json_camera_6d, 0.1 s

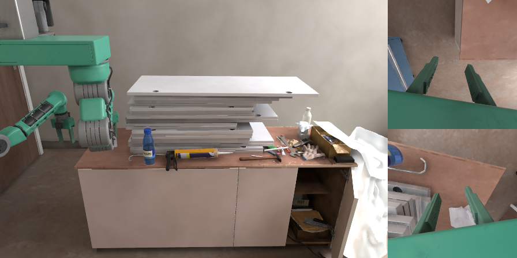R -467 44 1594, 1 92 39, -89 18 -41, 53. L -696 68 1573, 2 90 43, 97 9 -22, 61. Base. Camera 817, 0 -92 -39
{"right": {"position": [-0.467, 0.044, 1.594], "rotation": [0.451, 0.349, -0.821, -0.892, 0.182, -0.413], "gripper": 0.053}, "left": {"position": [-0.696, 0.068, 1.573], "rotation": [0.237, -0.421, 0.876, 0.971, 0.085, -0.222], "gripper": 0.061}, "base": [0.000, 0.000, 0.000]}

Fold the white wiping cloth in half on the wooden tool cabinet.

{"right": {"position": [-0.476, 0.047, 1.612], "rotation": [0.592, 0.315, -0.742, -0.806, 0.237, -0.543], "gripper": 0.028}, "left": {"position": [-0.678, 0.071, 1.603], "rotation": [0.328, -0.428, 0.842, 0.944, 0.118, -0.308], "gripper": 0.028}, "base": [0.000, 0.000, 0.000]}
